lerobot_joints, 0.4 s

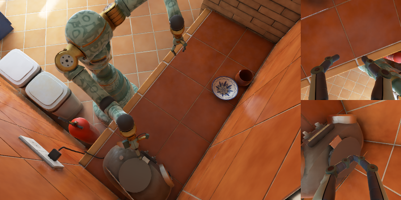R joints 63 5 8 85 -19 -96 9, 563 -297 206, 64 -37 -67, 58 -34 74, 0, tips 0 1 95, 0 6 97. L joints 132 69 -121 114 -82 71 -72, 401 240 158, 31 -15 -94, -42 -91 0, 37, tips 0 24 97, 0 -24 97. Torso joints 394. Camera 648 -319 1093, -21 26 -94, 80 60 -1
{"right_j1.pos": 63.1, "right_j2.pos": 4.6, "right_j3.pos": 8.5, "right_j4.pos": 84.5, "right_j5.pos": -19.4, "right_j6.pos": -96.1, "right_j7.pos": 9.1, "right_grip.pos": 0, "right_thumb_x.pos": 0.0, "right_thumb_y.pos": 0.7, "right_thumb_z.pos": 95.1, "right_index_x.pos": 0.0, "right_index_y.pos": 5.8, "right_index_z.pos": 97.4, "left_j1.pos": 132.4, "left_j2.pos": 68.6, "left_j3.pos": -120.8, "left_j4.pos": 114.4, "left_j5.pos": -81.8, "left_j6.pos": 70.5, "left_j7.pos": -71.7, "left_grip.pos": 45, "left_thumb_x.pos": 0.0, "left_thumb_y.pos": 23.7, "left_thumb_z.pos": 96.6, "left_index_x.pos": 0.0, "left_index_y.pos": -24.3, "left_index_z.pos": 96.8, "t1.pos": 394.3}

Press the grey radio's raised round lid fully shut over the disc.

{"right_j1.pos": 62.8, "right_j2.pos": 4.1, "right_j3.pos": 8.1, "right_j4.pos": 87.0, "right_j5.pos": -19.8, "right_j6.pos": -98.2, "right_j7.pos": 8.8, "right_grip.pos": 1, "right_thumb_x.pos": 0.0, "right_thumb_y.pos": 10.6, "right_thumb_z.pos": 89.1, "right_index_x.pos": 0.0, "right_index_y.pos": -15.4, "right_index_z.pos": 83.7, "left_j1.pos": 132.4, "left_j2.pos": 68.6, "left_j3.pos": -120.8, "left_j4.pos": 114.4, "left_j5.pos": -81.8, "left_j6.pos": 70.5, "left_j7.pos": -71.7, "left_grip.pos": 45, "left_thumb_x.pos": 0.0, "left_thumb_y.pos": 24.2, "left_thumb_z.pos": 96.6, "left_index_x.pos": 0.0, "left_index_y.pos": -24.9, "left_index_z.pos": 96.8, "t1.pos": 394.2}
